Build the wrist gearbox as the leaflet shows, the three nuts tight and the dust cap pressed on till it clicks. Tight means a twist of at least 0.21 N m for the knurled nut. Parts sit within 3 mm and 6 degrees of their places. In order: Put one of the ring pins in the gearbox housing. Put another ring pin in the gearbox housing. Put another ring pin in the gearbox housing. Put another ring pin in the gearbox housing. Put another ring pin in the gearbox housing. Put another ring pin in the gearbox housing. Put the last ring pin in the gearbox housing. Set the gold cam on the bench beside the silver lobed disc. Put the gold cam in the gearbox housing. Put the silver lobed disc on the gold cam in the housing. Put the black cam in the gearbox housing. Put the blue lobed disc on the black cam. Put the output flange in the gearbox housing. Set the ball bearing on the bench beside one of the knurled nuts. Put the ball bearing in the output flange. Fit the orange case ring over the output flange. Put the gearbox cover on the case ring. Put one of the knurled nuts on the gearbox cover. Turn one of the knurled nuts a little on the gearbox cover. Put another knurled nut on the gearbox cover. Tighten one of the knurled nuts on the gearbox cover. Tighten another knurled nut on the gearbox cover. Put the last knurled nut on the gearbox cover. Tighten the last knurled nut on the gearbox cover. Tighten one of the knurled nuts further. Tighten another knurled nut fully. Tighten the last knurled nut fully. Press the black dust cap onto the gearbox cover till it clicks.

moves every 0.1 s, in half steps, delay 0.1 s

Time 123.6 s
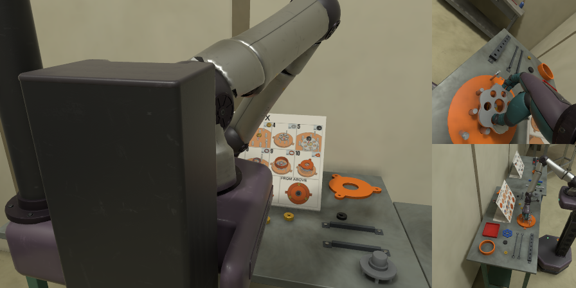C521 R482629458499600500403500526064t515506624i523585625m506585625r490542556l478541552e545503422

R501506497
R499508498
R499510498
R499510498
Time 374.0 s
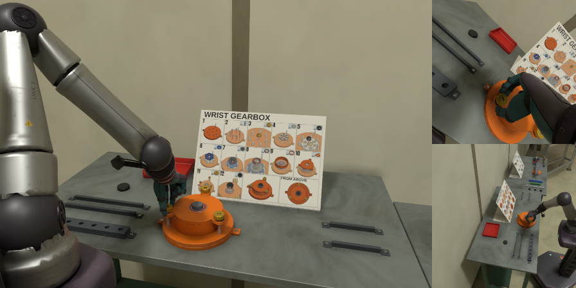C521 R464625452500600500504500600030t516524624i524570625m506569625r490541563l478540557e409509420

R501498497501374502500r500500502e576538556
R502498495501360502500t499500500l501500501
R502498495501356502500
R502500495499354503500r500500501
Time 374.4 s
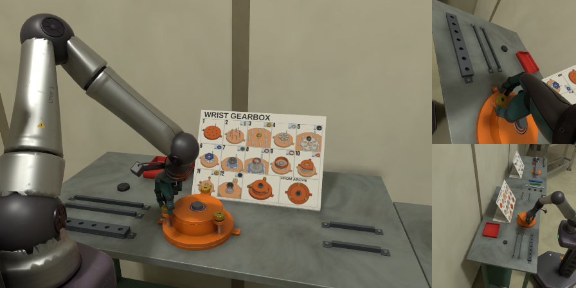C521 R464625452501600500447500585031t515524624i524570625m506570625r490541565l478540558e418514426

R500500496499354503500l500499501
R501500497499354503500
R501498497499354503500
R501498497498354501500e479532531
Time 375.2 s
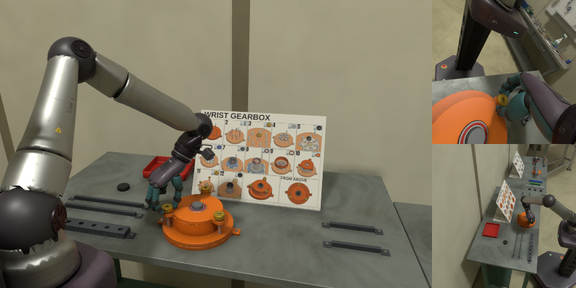C521 R464625452500600500417500444026t515526624i524567625m506567625r490541566l479539560e421524437

R501500497500550500500t500499500i499500500m500501500
R501500497500596500500t500508498i499498499m500498499r500500499l500501499
R502500499500626500500t501516496i499494498m500494497r500500497l501500497
R501498497500640500500t502520494i499491497m499491497
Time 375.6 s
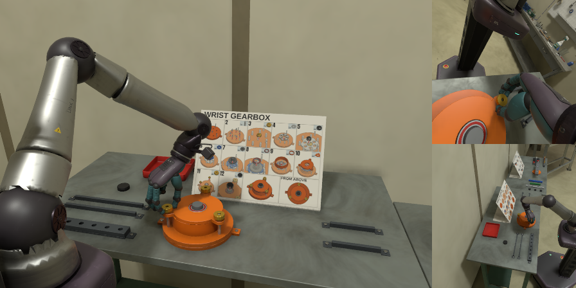C521 R464625452500600500407500463023t514527624i524565625m506566625r490541565l478539559e423524437

R499498498500646500500i499491497r500500497l501501497
R499498498503646501500t503518495i498490497r500500497l501501497
R499498498503646501500m500492497
R502498499502646499500r500500497l500500498e458458455
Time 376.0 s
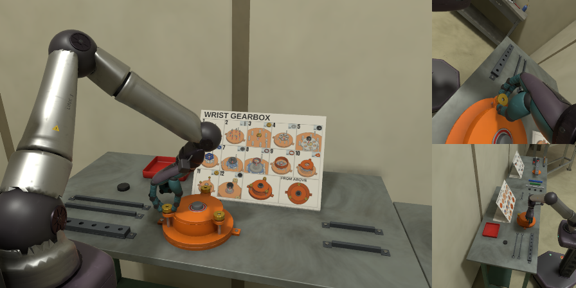C521 R464626452500600500410500543021t515528624i524564625m505564624r490540561l479540555e423518431

R502498499500646500500l500500498
R502498499500646500500r500501497l500500498
R501498497502634499500t501510498i499495499m500496499r500500499l500500499e422462443
R500498496502610499500t499500500i500501500m500501500r500500501l500500501
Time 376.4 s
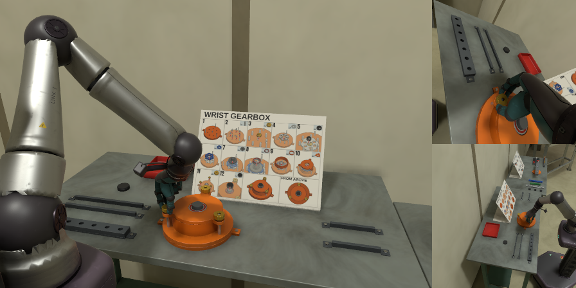C521 R464626452500600499472500596021t515527624i524564625m506564624r490541558l479540553e413511423

Rt500498500i500503500m500503500
R500498496500508500500t500498500i500503500m500503500
R501500497500450500500i500502500r500500501
R502500499500404500500e560528545
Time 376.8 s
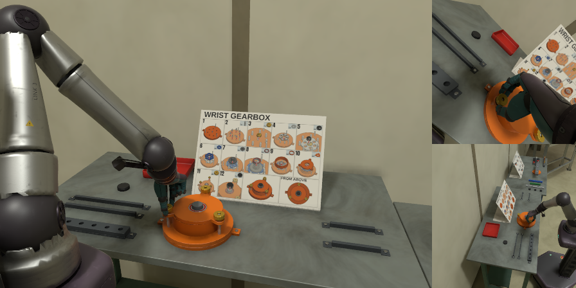C521 R464625452500600500503500600027t515525624i524567625m506567625r491540560l479540554e409509420

R502500499500374500500t500499500i500501500m500501500r500500502l500500502
R501500497500360500500i500501500
R502498495501354502500i500501500m500501500r500500502
R501498493499352503500m500501500l501500501
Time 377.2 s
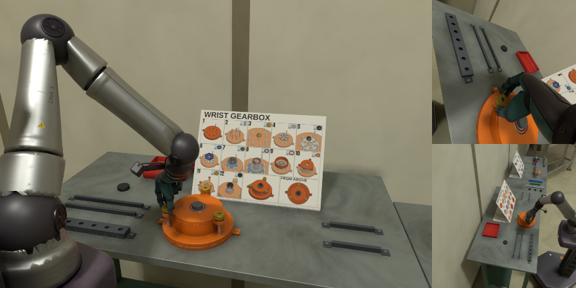C521 R464626452501600500439501579029t515524624i524568625m506568625r491540562l479540556e420515429

R502498495499352503500e532548547
R500500496499352503500r500500502l500500501
R501500497499352503500i500501500m500501500l500500502
R499500498498352501500r499500502
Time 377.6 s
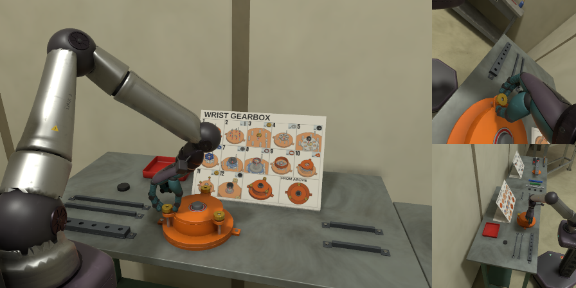C521 R464625452500600500400500507030t515524624i524569625m506569625r491540563l479540557e424522435

R499498498498366501500t500505500i500496500m500496500r499500502l500499503
R499498498498388501500
Ri500496500r500500501
R502498499500490500500t500499500i500496500m500496500
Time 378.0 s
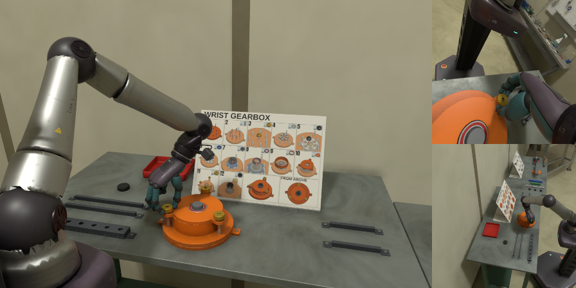C521 R464625452500600500421500439024t515526625i524566625m506566625r490540566l479539560e420525437

R501500497500548500500t500502500i499500500m501500500
R501500497500596500500t500509498i499497499m500497499r500500499l500500499
R501500497500626500500t501518495i499494498m500494497r500500497l501500497
R501498497500640500500t503521493i499491497m499492496
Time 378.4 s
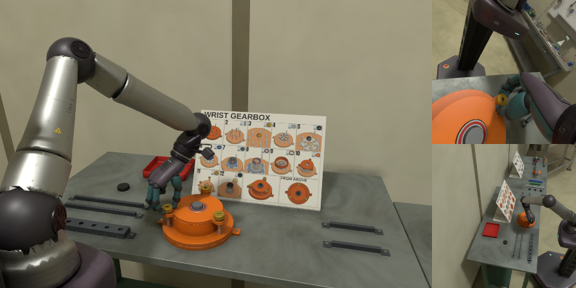C521 R464626452500600500411500454024t514526625i523565625m506565625r490540566l478539560e422524437

R501498497501646502500r500500497l501501497
R499498498503648501500t504520494i498490497m500491497r500500497l501501497
R499498498503648501500e475460463
R499498498502648499500r500500497l500500498
